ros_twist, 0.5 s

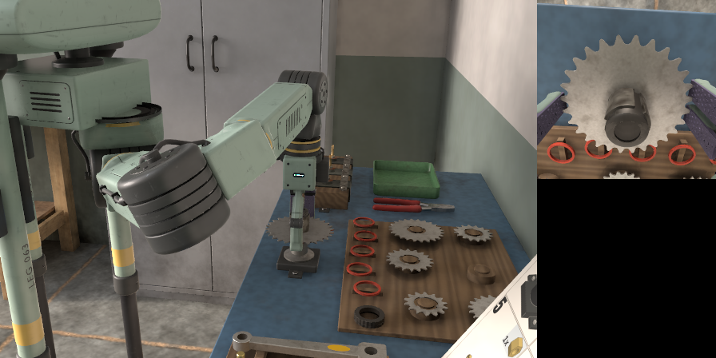R 503 95 51, 0 0 -100, -20 98 0, 116. Base. Camera 733 -738 459, -31 89 -34, 95 32 0

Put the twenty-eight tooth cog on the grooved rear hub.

twist: {linear: {x: 0.000, y: 0.000, z: -0.007}, angular: {x: 0.00, y: 0.00, z: 0.00}}
gripper: {position: 0.100}
cmd_vel: {linear: {x: 0.000, y: 0.000}, angular: {z: 0.000}}
